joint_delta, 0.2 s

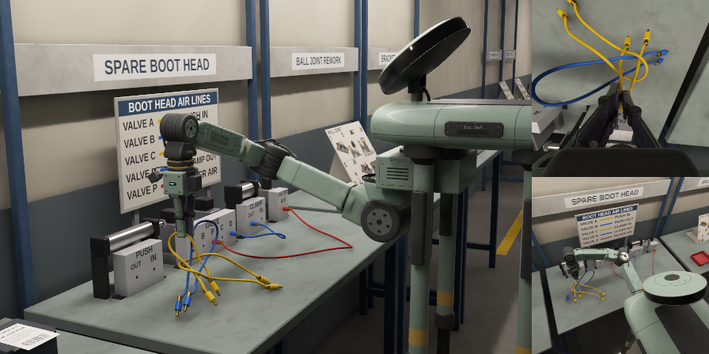R joints 4 110 -73 84 109 -108 -101, 619 349 175, 1 0 -100, -13 99 0, 5. Torso joints 608. Base. Camera -280 1595 576, 47 -87 -18, -88 -47 -2

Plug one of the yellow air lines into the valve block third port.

R533477497562498521523496 T499 B500500500
